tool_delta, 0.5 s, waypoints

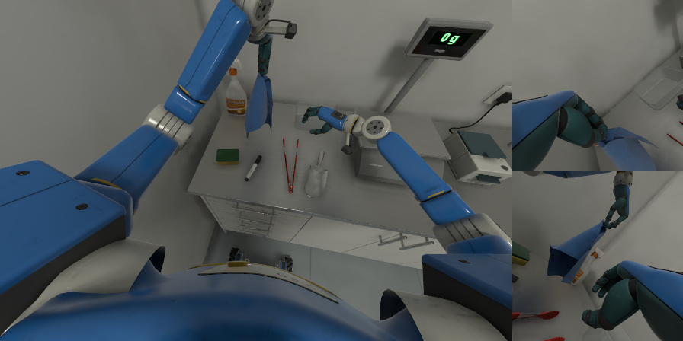R 204 460 500, -41 82 41, -58 -58 58, 36, tips 15 21 124, 21 72 125, 4 72 125. L 23 280 550, 1 100 4, -17 4 -98, 0, tips 13 -41 124, 20 -48 125, 3 -50 125. Base. Head 10 57. Camera 1519, 0 84 54, 100 0 0

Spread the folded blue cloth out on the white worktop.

R500500500500500500501t500500500i500500500m500500500 L500500500500500500501t503485494i499508497m501504498
